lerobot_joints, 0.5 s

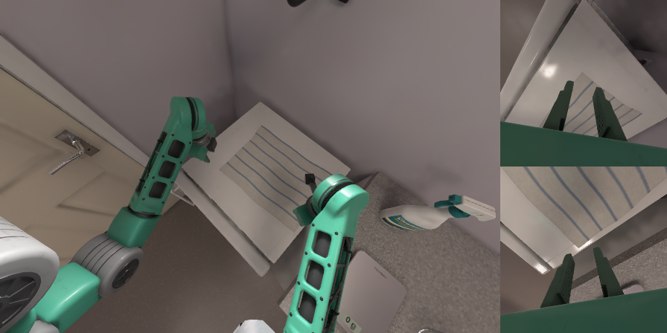R joints -26 -28 94 37 135 127 93, 420 -32 992, 2 1 -100, 93 -37 2, 34. L joints 19 -48 77 80 128 138 45, 346 352 977, 2 0 -100, 90 44 2, 34. Torso joints 381. Base. Head 44 67. Camera 241 40 1579, 28 27 -92, 69 -72 0
{"right_j1.pos": -26.0, "right_j2.pos": -28.5, "right_j3.pos": 94.2, "right_j4.pos": 36.9, "right_j5.pos": 134.9, "right_j6.pos": 126.6, "right_j7.pos": 92.7, "right_grip.pos": 33, "left_j1.pos": 18.8, "left_j2.pos": -48.0, "left_j3.pos": 77.5, "left_j4.pos": 79.6, "left_j5.pos": 127.9, "left_j6.pos": 138.1, "left_j7.pos": 44.6, "left_grip.pos": 33, "t1.pos": 380.5, "forward.pos": 0.0, "left.pos": 0.0, "turn_left.pos": 0.0, "pan.pos": 44.0, "tilt.pos": 67.5}

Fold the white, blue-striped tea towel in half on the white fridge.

{"right_j1.pos": -25.5, "right_j2.pos": -36.6, "right_j3.pos": 94.9, "right_j4.pos": 40.6, "right_j5.pos": 138.8, "right_j6.pos": 120.3, "right_j7.pos": 73.8, "right_grip.pos": 33, "left_j1.pos": 17.0, "left_j2.pos": -47.4, "left_j3.pos": 74.4, "left_j4.pos": 78.2, "left_j5.pos": 133.6, "left_j6.pos": 130.7, "left_j7.pos": 31.0, "left_grip.pos": 33, "t1.pos": 380.5, "forward.pos": -0.2, "left.pos": -0.2, "turn_left.pos": 0.0, "pan.pos": 44.0, "tilt.pos": 67.5}
